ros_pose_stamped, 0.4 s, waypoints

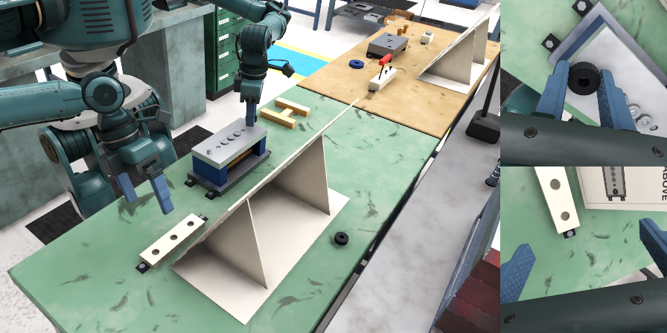R 423 -223 146, 35 0 -94, 94 -1 35, 104. L 371 168 118, 0 0 -100, 49 -87 0, 28. Base. Camera 858 -526 644, -44 64 -63, 80 60 5
right_pose: {position: {x: 0.4234, y: -0.2231, z: 0.1461}, orientation: {x: 0.701, y: 0.691, z: 0.125, w: 0.125}}
right_gripper: {position: 0.1040}
left_pose: {position: {x: 0.3705, y: 0.1677, z: 0.1179}, orientation: {x: 0.967, y: 0.256, z: 0.002, w: 0.001}}
left_gripper: {position: 0.0283}
base: {forward: 0.0000, left: 0.0000, turn_left: 0.000}

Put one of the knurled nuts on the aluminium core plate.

right_pose: {position: {x: 0.4237, y: -0.2229, z: 0.1462}, orientation: {x: 0.701, y: 0.691, z: 0.125, w: 0.125}}
left_pose: {position: {x: 0.3700, y: 0.1679, z: 0.1146}, orientation: {x: 0.967, y: 0.255, z: 0.002, w: 0.001}}
left_gripper: {position: 0.0164}
